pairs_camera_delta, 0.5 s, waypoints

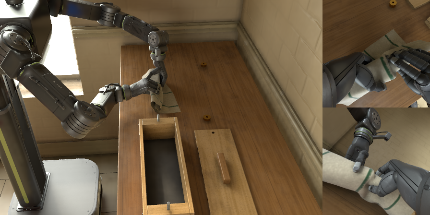R -21 -76 1440, 78 26 57, 57 -69 -46, 10, tips 13 22 104, 18 48 106, 3 41 104, -10 39 102, -24 43 92. L -40 -94 1487, -60 79 12, -75 -51 -41, 46, tips 12 -7 105, 17 -69 106, 3 -63 108, -12 -65 105, -24 -78 91. Base. Camera 893, 0 -78 -62

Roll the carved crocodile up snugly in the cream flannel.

R: position x=+0 y=+0 z=+0 rotation rx=+0.0 ry=+0.0 rz=+0.1 grip=-10 thumb thumb_x=+1 thumb_y=+16 thumb_z=-4 index index_x=-1 index_y=-10 index_z=-4 middle middle_x=+0 middle_y=-3 middle_z=-1 ring ring_x=+0 ring_y=+0 ring_z=+0 little little_x=+1 little_y=+0 little_z=+0 | L: position x=+0 y=-1 z=+0 rotation rx=+0.2 ry=+0.0 rz=-0.1 grip=+20 thumb thumb_x=+1 thumb_y=+8 thumb_z=-1 index index_x=+0 index_y=-10 index_z=-1 middle middle_x=+0 middle_y=-16 middle_z=-3 ring ring_x=+1 ring_y=-14 ring_z=-4 little little_x=+1 little_y=-3 little_z=-1 | base forward=+0 left=+0 turn_left=+0.0
